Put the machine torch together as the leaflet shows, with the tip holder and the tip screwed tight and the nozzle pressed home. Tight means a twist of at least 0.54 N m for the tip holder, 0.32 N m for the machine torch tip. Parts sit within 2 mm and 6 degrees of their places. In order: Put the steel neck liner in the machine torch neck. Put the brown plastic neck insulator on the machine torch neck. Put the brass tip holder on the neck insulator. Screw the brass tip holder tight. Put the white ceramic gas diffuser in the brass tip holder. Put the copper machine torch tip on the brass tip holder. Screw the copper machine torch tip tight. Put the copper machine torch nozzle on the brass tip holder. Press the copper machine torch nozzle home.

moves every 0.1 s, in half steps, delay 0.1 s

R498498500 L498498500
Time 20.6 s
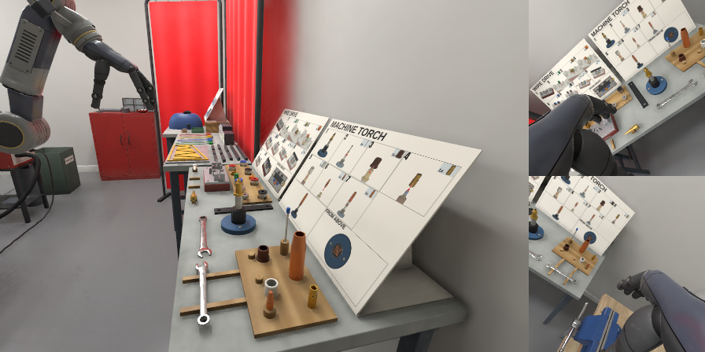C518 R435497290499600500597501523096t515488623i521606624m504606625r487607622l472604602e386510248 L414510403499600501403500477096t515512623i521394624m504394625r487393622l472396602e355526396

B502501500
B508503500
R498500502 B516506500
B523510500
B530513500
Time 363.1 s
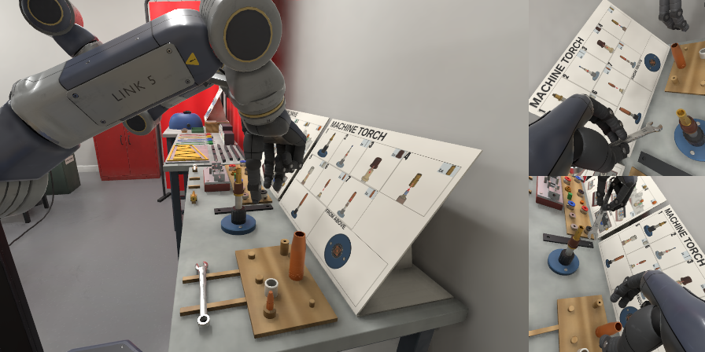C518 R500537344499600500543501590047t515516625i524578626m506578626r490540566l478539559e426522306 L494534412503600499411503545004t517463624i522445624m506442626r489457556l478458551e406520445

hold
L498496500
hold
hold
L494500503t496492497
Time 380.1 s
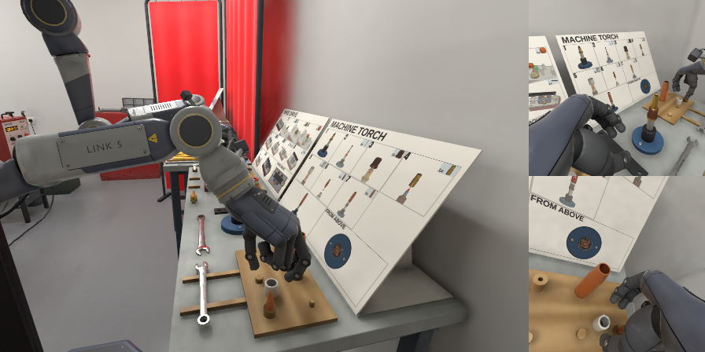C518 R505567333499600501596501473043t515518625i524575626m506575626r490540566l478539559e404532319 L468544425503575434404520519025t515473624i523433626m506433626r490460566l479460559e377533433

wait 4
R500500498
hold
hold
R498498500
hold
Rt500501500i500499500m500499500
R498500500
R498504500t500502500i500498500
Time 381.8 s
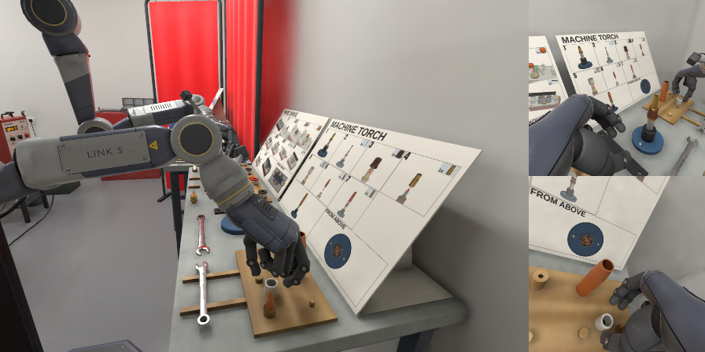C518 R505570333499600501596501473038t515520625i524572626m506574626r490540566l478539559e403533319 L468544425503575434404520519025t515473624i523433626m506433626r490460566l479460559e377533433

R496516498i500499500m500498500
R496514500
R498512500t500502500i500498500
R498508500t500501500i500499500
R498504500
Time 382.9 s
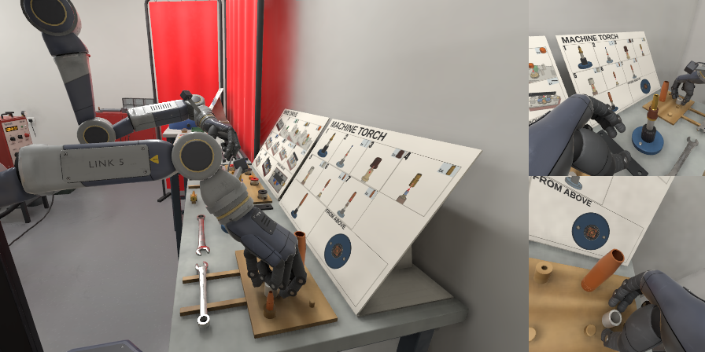C518 R504575333499600501596501473028t516525625i524568626m506569626r490540566l478539559e402533320 L468544425503575434404520519025t515473624i523433626m506433626r490460566l479460559e377533433

Rt499506500i500494500m500495500
Rt499505500i500494500m500495500
Rt500506500i500493500m500494500
Rt500503499i500498499m500499499
Rt501508497i499497498m500498498r500500499
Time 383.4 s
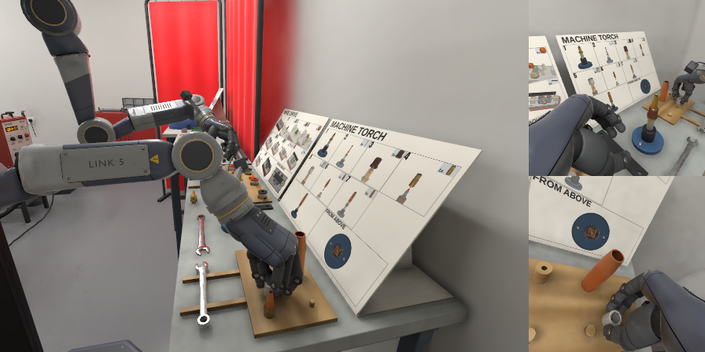C518 R505575333500600501596501473016t515530626i524560626m506562626r490540566l478539559e402533320 L468544425503575434404520519025t515473624i523433626m506433626r490460566l479460559e377533433

R498500500t501513496i499495498m500496498r500500497l501500497
Rt501513496m500494498
Ri499493498r500500497
Rr500500497l501501498
Rl501501498
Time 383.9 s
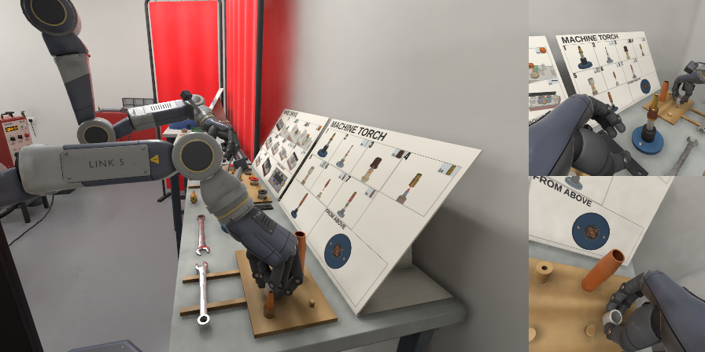C518 R504575333499600501596501473014t515532624i525560626m506563625r490540562l479539556e402533320 L468544425503575434404520519025t515473624i523433626m506433626r490460566l479460559e377533433

Ri498494498r500500497l500500498
Rl500500498
Rr500501497l500500498
hold
Rl500501498
Rr499501499
hold
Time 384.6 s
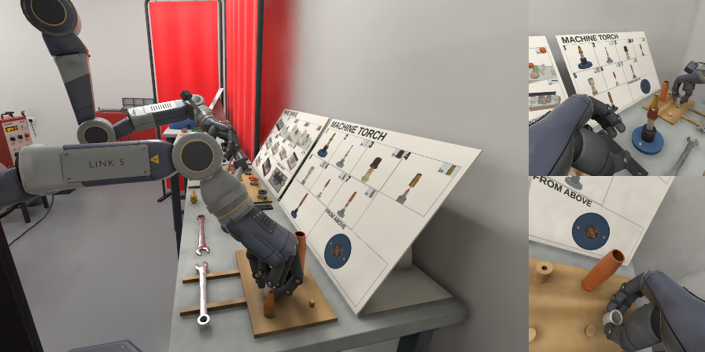C518 R505575333499600501596501473015t515532624i524560626m506563625r490541557l479541552e402533320 L468544425503575434404520519025t515473624i523433626m506433626r490460566l479460559e377533433

hold
Rr500501499l500501499
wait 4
R498496500
R498492500
R498490500
R498490500
R498488498
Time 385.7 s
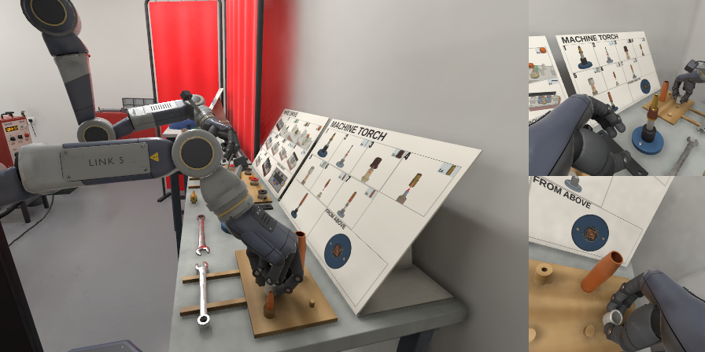C518 R505574333500600501596501473015t515532624i524560626m506563625r490542556l478542551e403533320 L468544425503575434404520519025t515473624i523433626m506433626r490460566l479460559e377533433

R498488498
R498492500
R498496500
hold
hold
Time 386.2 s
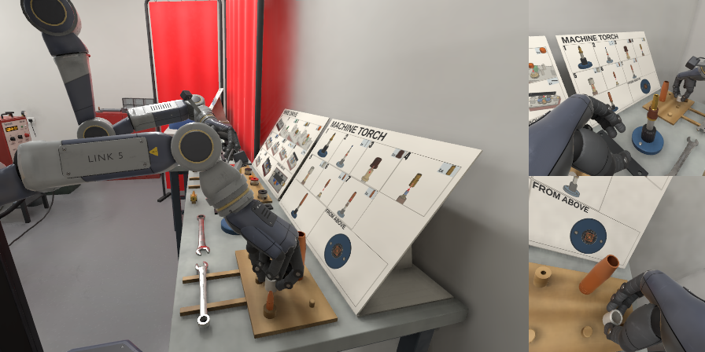C518 R504572333500600501596501473015t515532624i524560626m506563625r490542556l478542551e403533320 L468544425503575434404520519025t515473624i523433626m506433626r490460566l479460559e377533433

R498496500
R498490500
R498484498
R498480498
R498474498
R498468500
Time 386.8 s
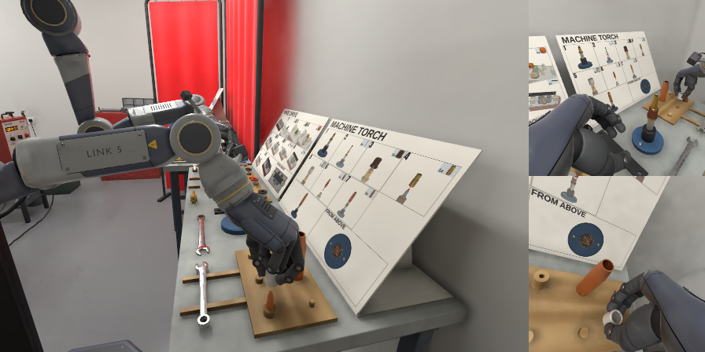C518 R504569333500600501596501473015t515532624i524560626m506563625r490542556l478542551e403533320 L468544425503575434404520519025t515473624i523433626m506433626r490460566l479460559e377533433

R498462500
R498456500e519496490
R498450500
R496446502
R493446511500492500500
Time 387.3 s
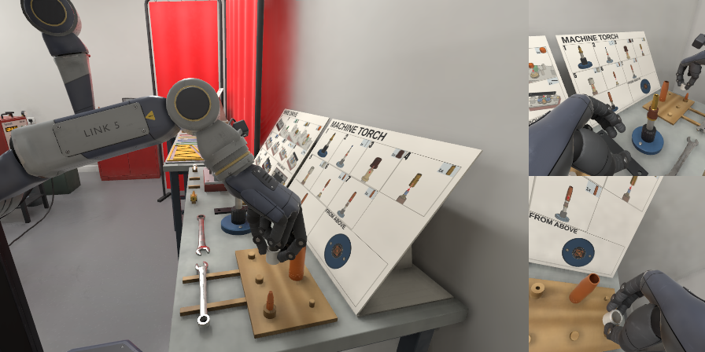C518 R504557333500600501596501473015t515532624i524560626m506563625r490542556l478542551e407532318 L468544425503575434404520519025t515473624i523433626m506433626r490460566l479460559e377533433

R490448519500484500500
R488452532500480500500
R485454542500478502500
R481460547500478502500
R480462549500476500500
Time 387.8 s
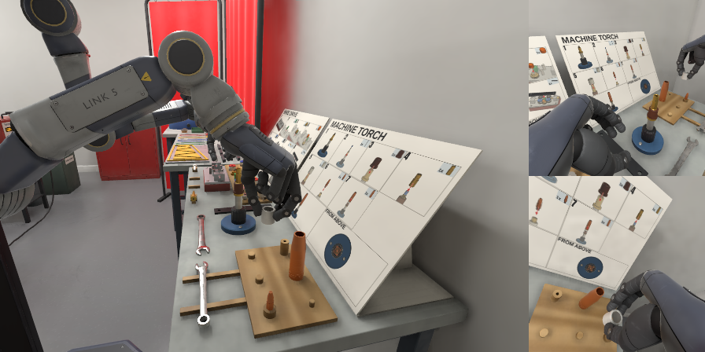C518 R501543341499600501599501489014t515532624i524560626m506563625r490542556l478542551e411531318 L468544425503575434404520519025t515473624i523433626m506433626r490460566l479460559e377533433

R478462551500476500500
R478462553500476500500
R479466557500474500500
R477470559500476500500
R479478561500476500500t502511497m500493497r500501500
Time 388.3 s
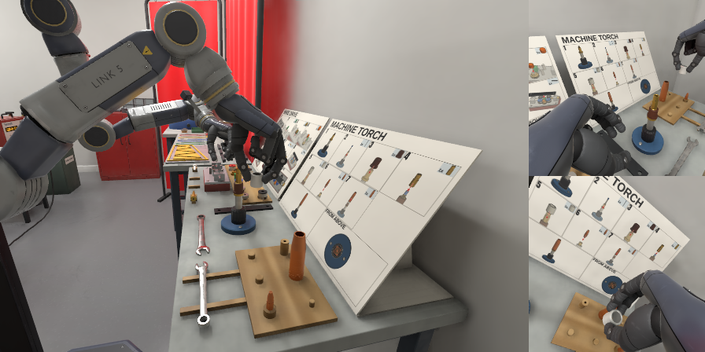C518 R496534356499600500599501513014t515532624i524560626m506563625r490542556l478542551e416529318 L468544425503575434404520519025t515473624i523433626m506433626r490460566l479460559e377533433

R481486561502476500500
R481494559502476502500
R481496559500476500500
R483496556500478500500
R483496556500480500500e519490504
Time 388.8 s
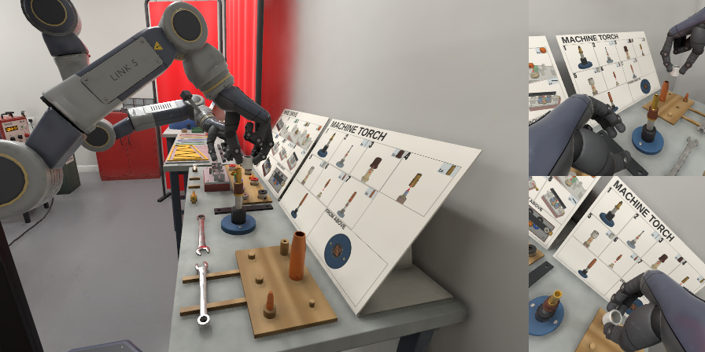C518 R491531373499600500594501535015t516532625i524560626m506563625r490543556l478542551e421528321 L468544425503575434404520519025t515473624i523433626m506433626r490460566l479460559e377533433

R482498554500480500500
R484498548502482500500
R485500544502486500500
R487502542500490500500
R488506534
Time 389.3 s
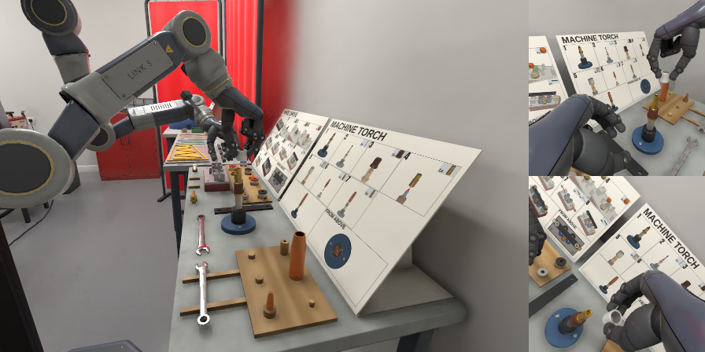C518 R487531386499600500587501548015t516532625i524560626m506562625r490543556l478542551e425525323 L468544425503575434404520519025t515473624i523433626m506433626r490460566l479460559e377533433

R491512523
R493516513502500500500
R494518503
R496514498
R498508498t500511497
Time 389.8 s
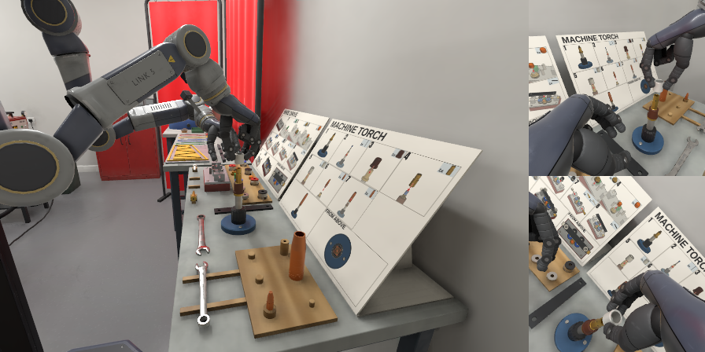C518 R485535392498600500586501551015t516532625i524560626m506562625r490543556l478542551e424526325 L468544425503575434404520519025t515473624i523433626m506433626r490460566l479460559e377533433

hold
hold
hold
R498500498
R496504500
R496506500
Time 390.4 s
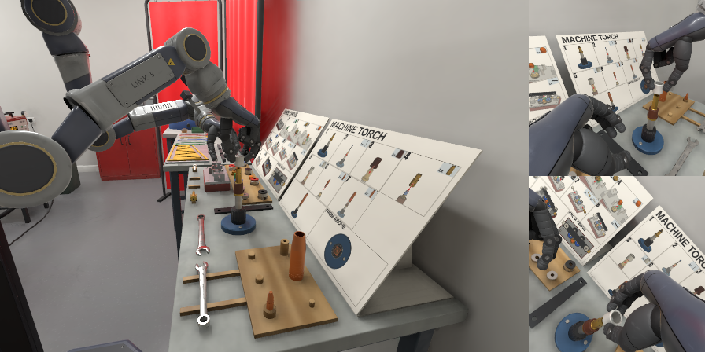C518 R485536392499600500586501550015t515532625i524560626m506563625r490543556l478542551e423526325 L468544425503575434404520519025t515473624i523433626m506433626r490460566l479460559e377533433

R496508500
R496508498
R498508498
R498506498
R498508498
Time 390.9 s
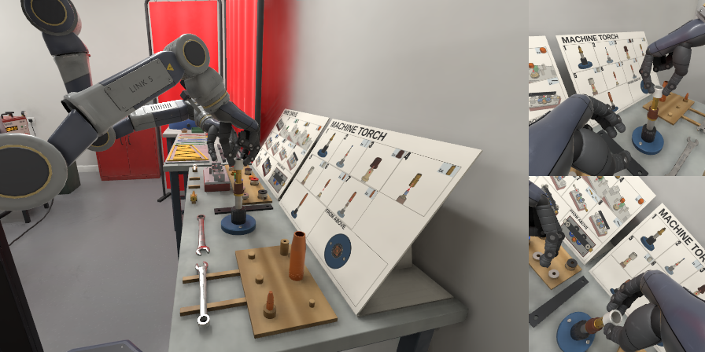C518 R485538392498600500586501550015t515532625i524560626m506563625r490543556l478542551e422527324 L468544425503575434404520519025t515473624i523433626m506433626r490460566l479460559e377533433

R498508498
R498508498
R498506498
R498506498
R498506498
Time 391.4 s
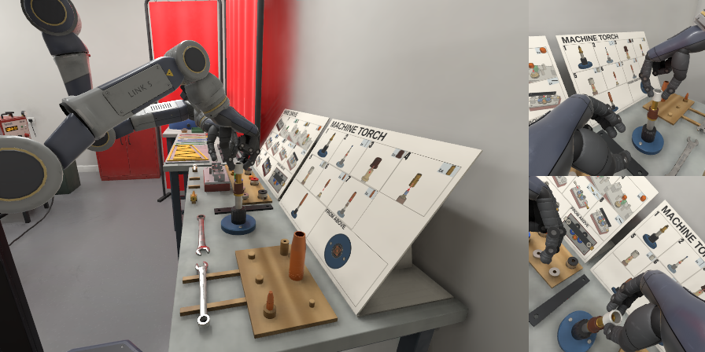C518 R485541392499600500586501550015t515532625i524560626m506563625r490543556l478542551e420528324 L468544425503575434404520519025t515473624i523433626m506433626r490460566l479460559e377533433

R498506498
R498504500
R498504500
R498498498
R498498498
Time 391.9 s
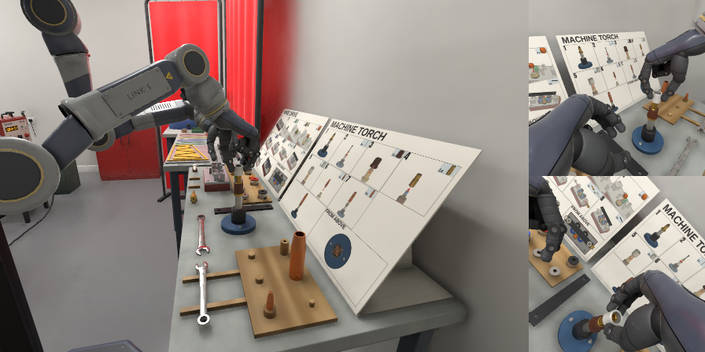C518 R485542392499600501586501550015t515532625i524560625m506562625r490543556l478542551e419528324 L468544425503575434404520519025t515473624i523433626m506433626r490460566l479460559e377533433

hold
R498498498
hold
hold
hold
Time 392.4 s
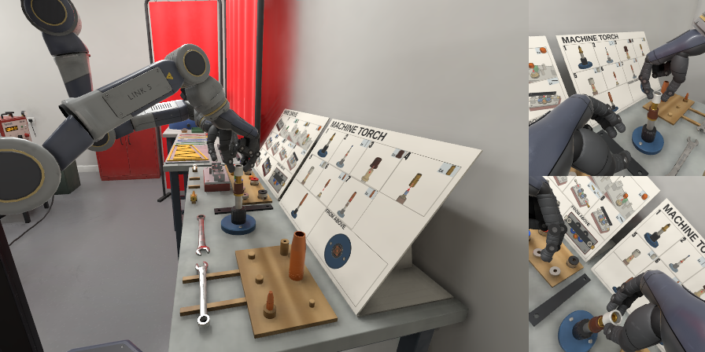C518 R485542392499600500586501550015t515532625i524560625m506562625r490543556l478542551e419528324 L468544425503575434404520519025t515473624i523433626m506433626r490460566l479460559e377533433

hold
hold
hold
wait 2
R498498500
hold
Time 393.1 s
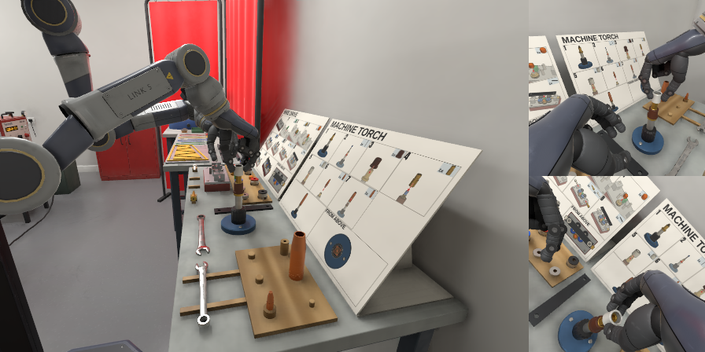C518 R485542392499600500586501550015t515532625i524560625m506562625r490543556l478542551e419528324 L468544425503575434404520519025t515473624i523433626m506433626r490460566l479460559e377533433

hold
R500500498
R500502498
R498502498
R498504498
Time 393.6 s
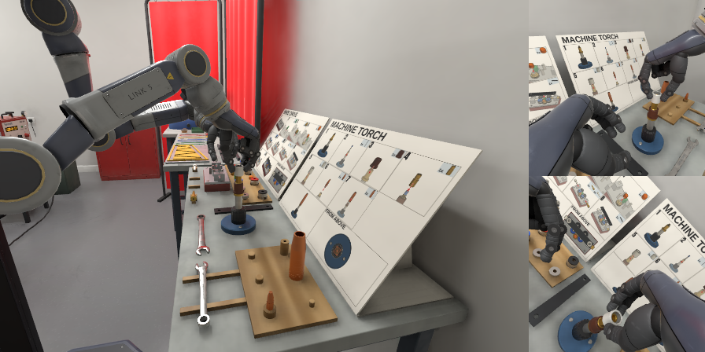C518 R485542392499600500586501550015t515532625i524560625m506562625r490543556l478542551e419528324 L468544425503575434404520519025t515473624i523433626m506433626r490460566l479460559e377533433

R498506498
R498506498
R498506498i499495498m499495498
R498506500
R498506500
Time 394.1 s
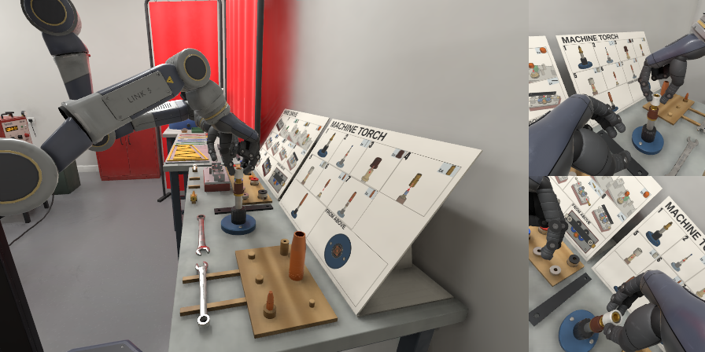C518 R485544392498600500586501550015t515532625i524560625m506562625r490543556l478542551e419528324 L468544425503575434404520519025t515473624i523433626m506433626r490460566l479460559e377533433

R498506500
R498506498
R498506498
hold
R498502498
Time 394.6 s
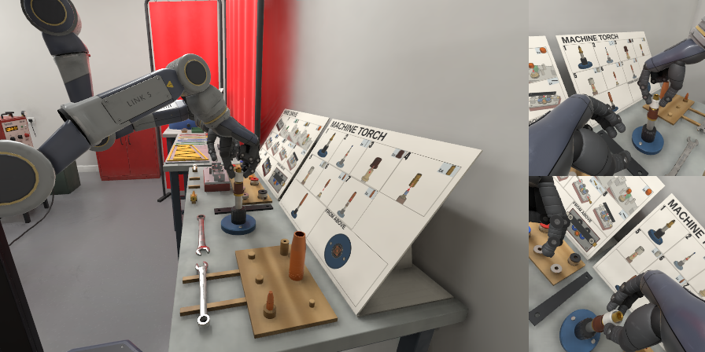C518 R485546392498600500586501550015t515532625i524560625m505562625r490543556l478542551e418529324 L468544425503575434404520519025t515473624i523433626m506433626r490460566l479460559e377533433

hold
R498502498
R500502500
R500504500t500512496
R498502498
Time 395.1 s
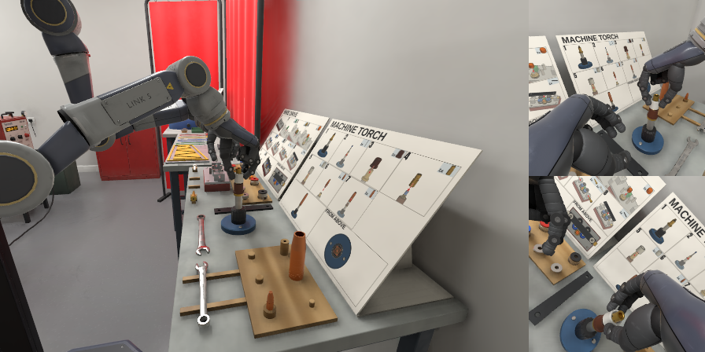C518 R485547392498600500586501550015t515532625i524560625m505562625r490543556l478542551e417529324 L468544425503575434404520519025t515473624i523433626m506433626r490460566l479460559e377533433

R498502498
R498502498
R498502498
R498504498
hold
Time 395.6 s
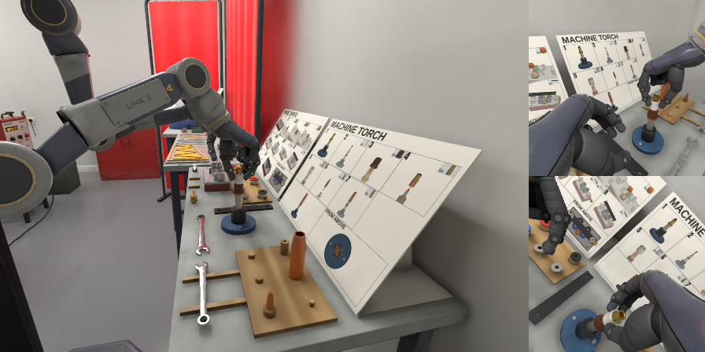C518 R485547392499600501586501550014t515532624i524560625m505563625r490543556l478542551e417529324 L468544425503575434404520519025t515473624i523433626m506433626r490460566l479460559e377533433

R498498498
hold
hold
hold
R498500498
hold
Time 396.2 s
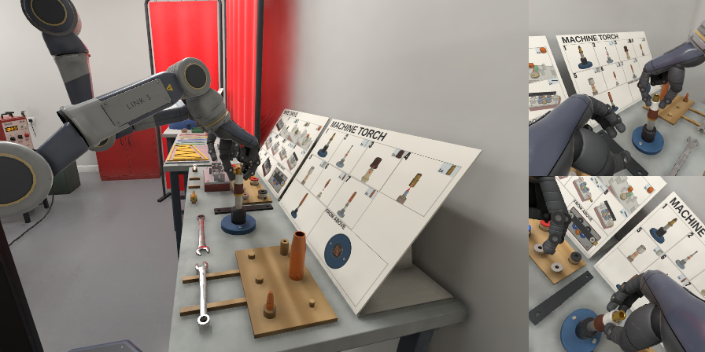C518 R485547392499600500586501550014t515532624i524560625m505563625r490543556l478542551e417529324 L468544425503575434404520519025t515473624i523433626m506433626r490460566l479460559e377533433

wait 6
Rt500506498i500497499m500497499
Rt500501500i500499500m500499500
Rt500499500i500502500m500502500
Rt500497500i500503500m500503500
Rt500496500i500504500m500504500
Rt500494500i500507500m500506500r500499502l500499501
Rm501504500r500500504l501498505
Rr500499504l500499504
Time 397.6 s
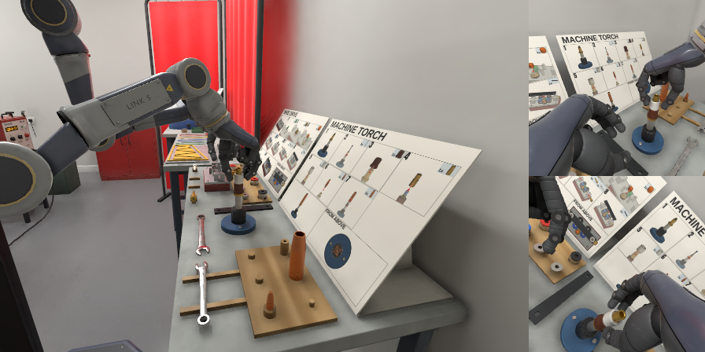C518 R485547392499600500586501550025t515527624i524566625m505568625r490543556l478542551e417529324 L468544425503575434404520519025t515473624i523433626m506433626r490460566l479460559e377533433

Rr500497504l501498504
Rr500498504l500499504
Rr500498504l500499504
Rr500500502
Rr500500502
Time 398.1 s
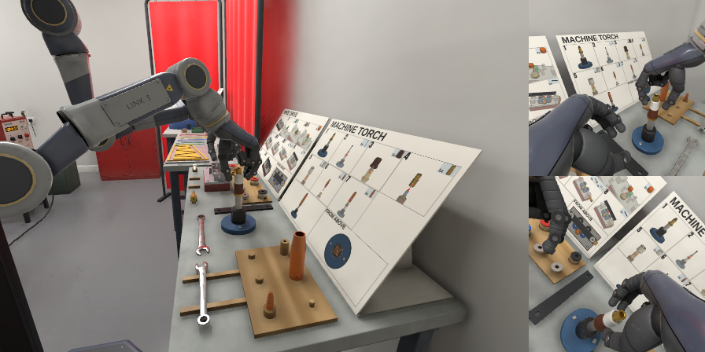C518 R485547392499600500586501550030t515524624i524569625m506570625r490540564l478539559e417529324 L468544425503575434404520519025t515473624i523433626m506433626r490460566l479460559e377533433

Rl501500501
hold
R500498498r500500501
R500494498
R498488498
R498482500
R498474500
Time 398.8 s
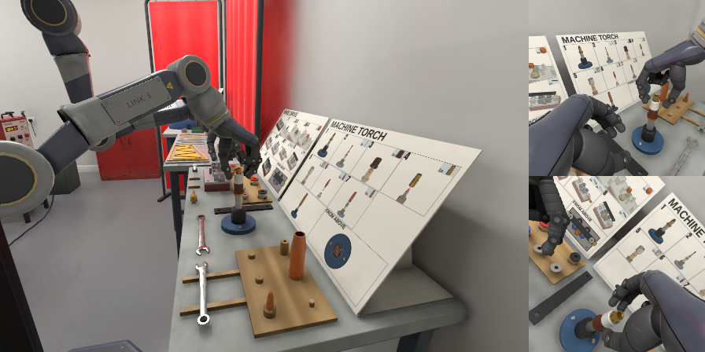C518 R485546392498600500586501550030t515524624i524569625m506570625r490540566l479539560e417529324 L468544425503575434404520519025t515473624i523433626m506433626r490460566l479460559e377533433

R498466500
R498462498
R499460494
R504466481500502500500
R508476463
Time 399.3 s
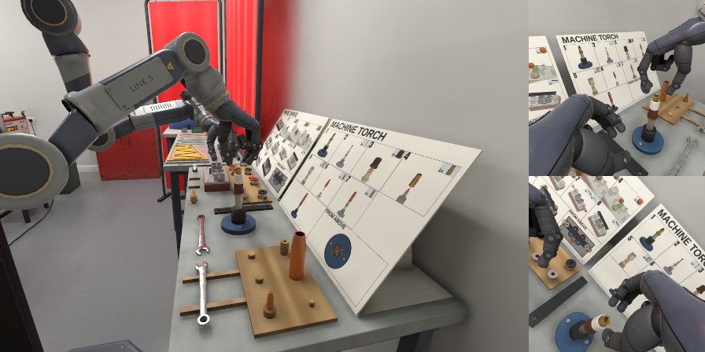C518 R485538392499600501586501550031t515524624i524569625m506570625r490540566l479539560e422527325 L468544425503575434404520519025t515473624i523433626m506433626r490460566l479460559e377533433

R510488448500504500500
R511498442500508500500
R513504438500508500500
R515506436500508500500
R517506436500508500500
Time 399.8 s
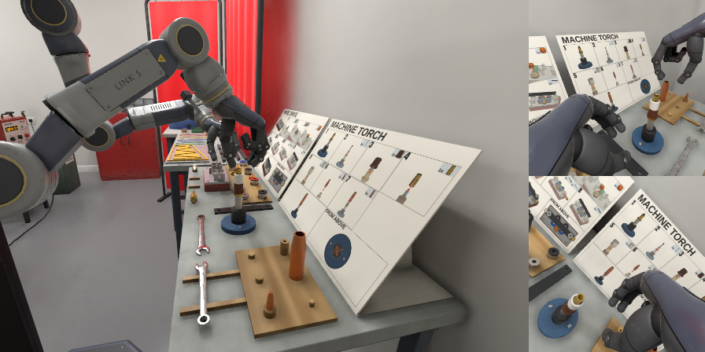C518 R489535377499600501589501545031t515524624i524569625m506570625r490540566l479539560e419528321 L468544425503575434404520519025t515473624i523433626m506433626r490460566l479460559e377533433

R514508434500510500500
R514512432498510500500
R514516432498508500500
R514520434500508500500
R514522434500510498500
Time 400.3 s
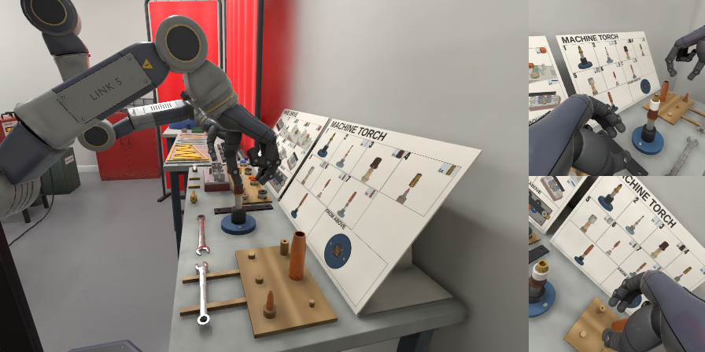C518 R494539358498600501593501538031t515524624i524569625m506570625r490540566l479539560e413530318 L468544425503575434404520519025t515473624i523433626m506433626r490460566l479460559e377533433

R513524436500510500500
R513524438500510500500
R513524438500508500500
R515522438498508498500
R513522440498510500500
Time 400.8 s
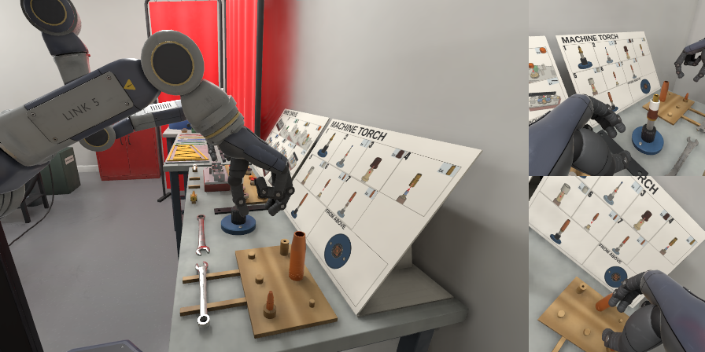C518 R498545341499600501596501529031t515524624i524569625m506570625r490540566l479539560e408531317 L468544425503575434404520519025t515473624i523433626m506433626r490460566l479460559e377533433

R511524442500508500500
R512524446500506500500m500499500
R510524450500506498500
R507528461
R503536473500502500500
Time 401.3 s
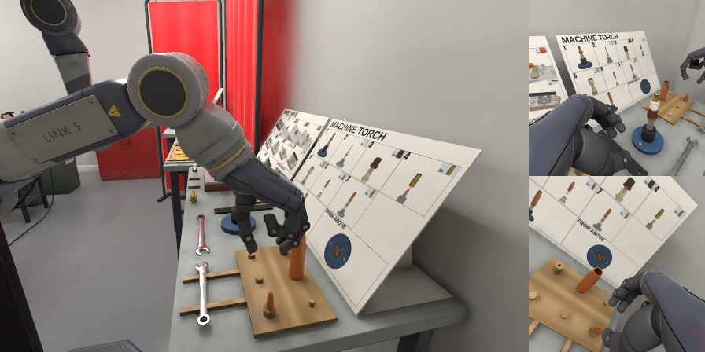C518 R502553326499600501597501523030t515524624i524569625m506569625r490540566l479539560e407532316 L468544425503575434404520519025t515473624i523433626m506433626r490460566l479460559e377533433

R500538486
R499536494
R500530498
R500526498
R498520498
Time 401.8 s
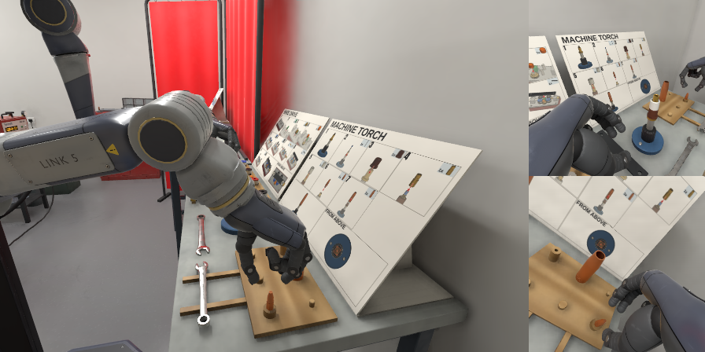C518 R503562323499600501597501523030t515524624i524569625m506569625r490540566l479539560e404532317 L468544425503575434404520519025t515473624i523433626m506433626r490460566l479460559e377533433

R498512500
R498504500
R498500500
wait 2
R498500500t501503500i499499500m500499500
R498504500t501507498i499497499m500497499r500501498l500501498
